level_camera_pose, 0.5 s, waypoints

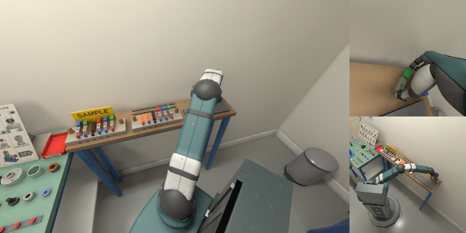R 256 565 801, -1 100 0, 38 1 92, 43, tips 15 6 124, 15 85 126, 7 44 66. Base. Head -53 44. Camera 600, 0 69 72, 100 0 0
R564641450499600500538501592043t500500500i500500500m500500500 B500500500 E500500

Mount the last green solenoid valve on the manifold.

R556620446499600500535500594028t501521499i502479497m500501497
